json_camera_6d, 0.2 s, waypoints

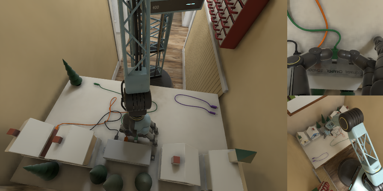R -34 192 648, -5 66 75, 99 12 -4, 9, tips 0 -17 159, 30 96 176, 0 15 160, -30 94 176. Base. Camera 676, 2 -54 -84
{"arm": {"position": [-0.034, 0.192, 0.648], "rotation": [0.116, -0.743, 0.659, 0.992, 0.117, -0.042], "gripper": 0.009, "thumb": [0.000, -0.017, 0.159], "index": [0.030, 0.096, 0.176], "middle": [0.000, 0.015, 0.160], "ring": [-0.030, 0.094, 0.176]}, "base": [0.000, 0.000, 0.000]}

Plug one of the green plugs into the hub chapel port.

{"arm": {"position": [-0.034, 0.196, 0.646], "rotation": [0.114, -0.740, 0.662, 0.992, 0.118, -0.039], "gripper": 0.000, "thumb": [0.000, -0.004, 0.151], "index": [0.030, 0.095, 0.176], "middle": [0.000, -0.004, 0.149], "ring": [-0.030, 0.094, 0.176]}, "base": [0.000, 0.000, 0.000]}
